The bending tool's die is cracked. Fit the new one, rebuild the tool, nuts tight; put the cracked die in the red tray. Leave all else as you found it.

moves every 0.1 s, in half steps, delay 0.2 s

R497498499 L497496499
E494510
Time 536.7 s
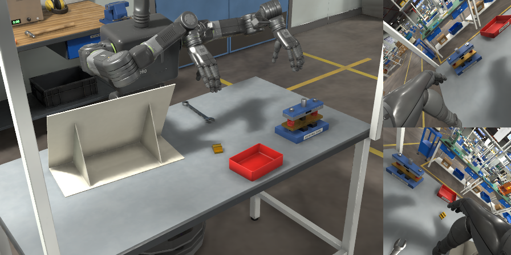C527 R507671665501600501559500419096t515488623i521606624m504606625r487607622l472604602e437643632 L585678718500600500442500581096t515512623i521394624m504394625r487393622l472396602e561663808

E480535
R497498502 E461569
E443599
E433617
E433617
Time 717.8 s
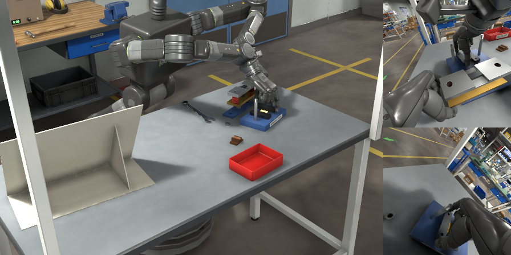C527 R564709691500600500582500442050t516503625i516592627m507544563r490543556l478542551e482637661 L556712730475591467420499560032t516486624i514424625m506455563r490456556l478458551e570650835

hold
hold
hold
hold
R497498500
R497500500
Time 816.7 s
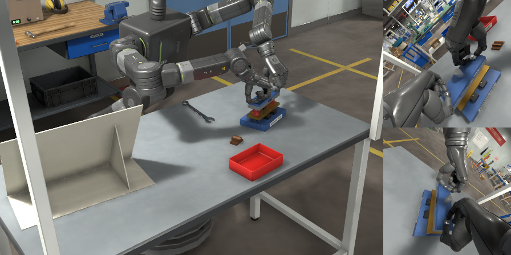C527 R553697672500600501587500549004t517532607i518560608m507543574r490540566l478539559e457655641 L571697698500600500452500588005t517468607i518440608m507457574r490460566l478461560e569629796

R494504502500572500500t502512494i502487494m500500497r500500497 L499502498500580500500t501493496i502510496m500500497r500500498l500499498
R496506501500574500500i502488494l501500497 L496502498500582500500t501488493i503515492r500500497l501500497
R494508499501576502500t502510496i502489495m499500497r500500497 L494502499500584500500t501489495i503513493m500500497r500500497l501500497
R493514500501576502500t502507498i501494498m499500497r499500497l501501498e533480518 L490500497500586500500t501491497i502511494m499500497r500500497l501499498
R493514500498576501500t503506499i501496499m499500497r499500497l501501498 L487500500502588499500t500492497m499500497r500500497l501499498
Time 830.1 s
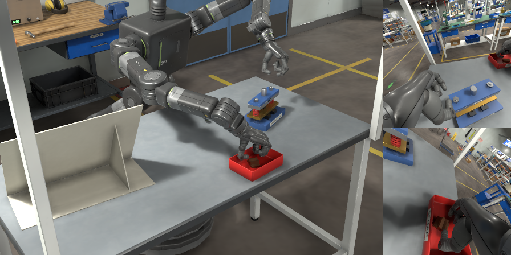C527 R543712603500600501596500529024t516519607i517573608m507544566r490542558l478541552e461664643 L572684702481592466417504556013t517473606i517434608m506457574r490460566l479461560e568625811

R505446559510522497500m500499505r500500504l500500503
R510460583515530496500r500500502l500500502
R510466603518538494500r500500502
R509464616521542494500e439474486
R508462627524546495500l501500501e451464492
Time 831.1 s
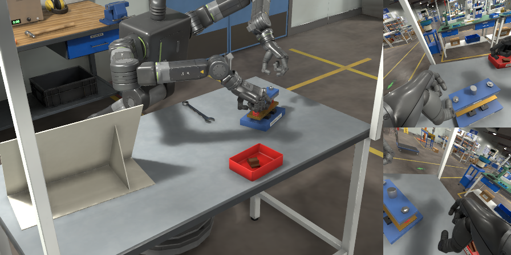C527 R547690648513596524596494472025t516519606i516575608m507544574r490540566l479540559e439649637 L572684702481592466417504556013t517473606i517434608m506457574r490460566l479461560e568625811

R505476594518534497500
R503486550510518497500e519480508
Re505490504
R498498501
hold
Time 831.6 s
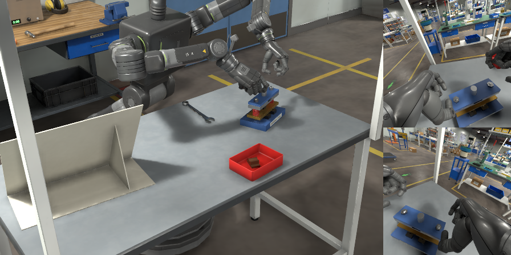C527 R549684670525592531584496446025t516519606i516575608m507544574r490540566l479540559e444642639 L572684703481592466417504556013t517473606i517434608m506457574r490460566l479461560e568625811

hold
Lt500502504i499497505
Lt501511513i498486514
Lt501524517i498471515
Lt499533512i499469508
Lt498527504i500481502
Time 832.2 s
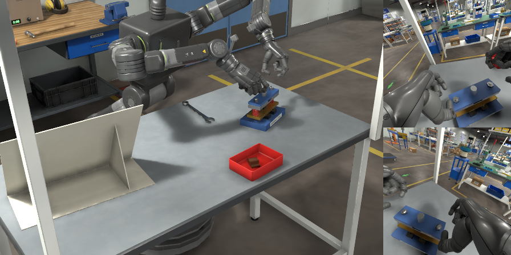C527 R549684670525591532584496446025t516519606i516575608m507544574r490540566l479540559e444642639 L572684702481592466417504556019t517477612i516428616m506457574r490460566l479461560e568625811

Lt498514499i501492499
Lt498505498i500497499
hold
hold
Lt500501500i500499500
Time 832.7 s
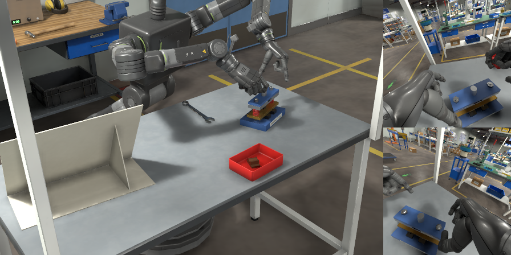C527 R549684670525591532584496446025t516519606i516575608m507544574r490540566l479540559e444642639 L572684702481592466417504556070t516511623i515396624m506457574r490460566l479461560e568625811

Rt501499503i500502504
Rt501492512i498511513
Rt500481517i498523516
Rt499474512i499524509
Rt501478504i501513502
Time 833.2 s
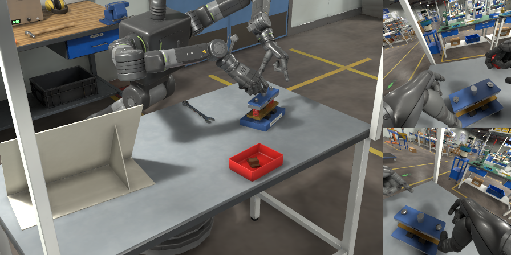C527 R549684670525591532584496446030t517517612i515580615m507544574r490540566l479540559e444642639 L572684702481592466417504556073t515513623i515394624m506457574r490460566l479461560e568625811

Rt500489500i501507499
Rt499496499
hold
hold
R502516509t499507501i500497501 L495520496501500502500t500497501i500503501
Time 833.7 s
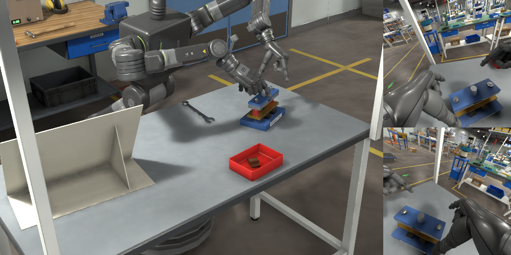C527 R549684670525591532584496446071t516489623i515606624m507544574r490540566l479540559e444642639 L572684702481592466417504556072t515513623i515394624m506457574r490460566l479461560e568625811

R505534514t499510501i500492502 L488540491t500492502i500508502
R508548517i500489502 L488554487t500489501i500511501
R508546514t500506500 L488552487t500489500i500507500
R504542512t500505500i500496500 L489546488t500497500i500504500
R501534512i500497499 L490536493t500496500i500504500e504512479
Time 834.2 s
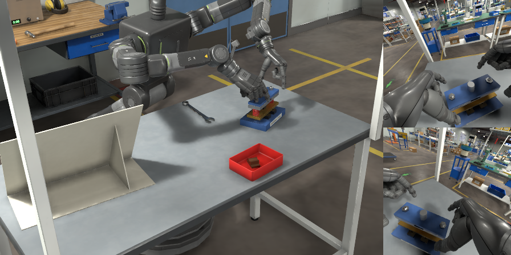C527 R551692672525591532584496446056t515498624i515596626m507544574r490540566l479540559e446645639 L570693700480592466417503556057t515503625i515405625m506457574r490460566l479461560e569628808

R499518508i500497499 L493518498t500495501i500507501r500500499e502508486
R501504504t500506500i500497500 Lt500499500i500502500r499500500e501504494
Rt500501500i500499500 L498498501t500498500i500503500r500500499
R498498501t500499500 Lt500493500i500508500m500500498r500500498l500500498
Lt500501500i500501500m500500501r501500500l501500500
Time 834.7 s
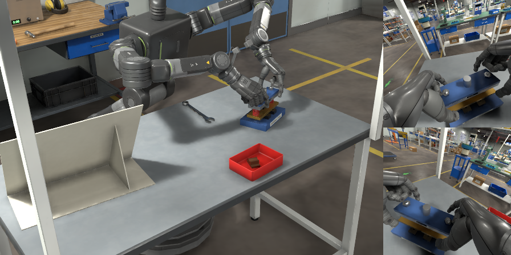C527 R551698674525591532584496446047t515505624i515591625m507544574r490540566l479540559e448648638 L569699699480592466417503556049t515497625i515411626m506457574r490460566l479461560e570631804

Rt500507500i500494500 Lt500499500i500502500m500500501r500500501l500500501
Rt500512500i500488500 L500496500t500495500i500504500l500500501
R500498500500502500500t500512500i500487500 Lt500491500i500509500
Rt500503500i500495500 L500496500t500491500i500504500
Rt501512499i501487499m500500498r500500498l500500498 Lt500498500
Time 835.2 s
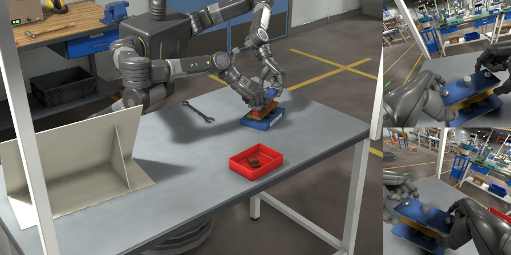C527 R551698674525591532584496446035t515512624i515581625m507544574r490540566l479540559e448649638 L569699699480592466417503556039t515491625i515418626m506457574r490460566l479461560e570631804

Rt500502500i500497500m500500501r499500500l500499500 Lt500496499i501509499m500500499r500500499l501500499
Rt500502500i500496500 Lt501486498i502520497m500500497r500500497l501500497
Rt501512498i501486498m500500499r500501499l501500499 Lt500498500i500502500m499500500r500499500l501500500
R497498502t501520497i502479496m500500497r500500497l501501497 Lt500497500i500504500m500500501r500500501
Rt500502500i500497500m499500500r500500501l501500501 Lt500493499i500507499m500500498r500499499l501499499
